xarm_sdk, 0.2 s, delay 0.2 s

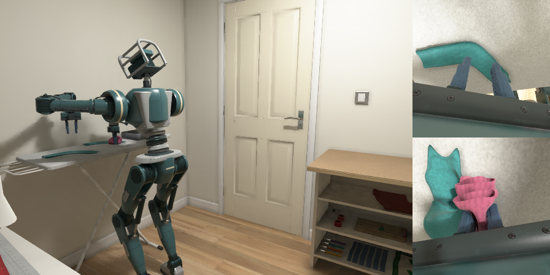R 422 -5 893, 2 0 -100, -95 31 -2, 17. L 414 288 1007, 0 1 -100, -29 -96 -1, 36. Base. Camera -1372 1056 1286, 65 -74 -18, -75 -66 0
right.set_servo_cartesian([422.1, -5.1, 892.5, -179.0, 0.2, -108.3])
right.set_gripper_position(129)
left.set_servo_cartesian([413.9, 288.2, 1007.1, -179.7, 0.2, -16.8])
left.set_gripper_position(274)
base.move(0.0, 0.0, 0.0)

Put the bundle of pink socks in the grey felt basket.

right.set_servo_cartesian([424.1, -18.7, 932.1, -179.5, 0.2, -108.2])
right.set_gripper_position(111)
left.set_servo_cartesian([414.0, 288.3, 1007.0, -179.7, 0.2, -16.8])
base.move(0.0, 0.1, 0.0)
